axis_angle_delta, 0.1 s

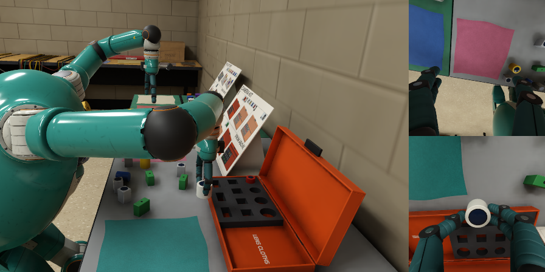R 487 -183 87, -1 0 -100, 14 99 0, 37, tips 0 -27 145, 12 27 147, -12 27 147. L 401 328 232, -1 0 -100, 0 -100 0, 126, tips 0 75 145, 12 -74 147, -12 -74 147. Base. Camera 250 -939 518, 27 90 -34, 96 -27 5

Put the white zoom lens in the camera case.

right position: 3.2 -1.5 0.0; gripper: 2.2; thumb: 0.0 0.8 -0.2; index: 0.0 -0.5 -0.2; middle: 0.0 -0.7 -0.1
left position: 0.0 0.0 0.0
base: 0.0 0.0 0.0
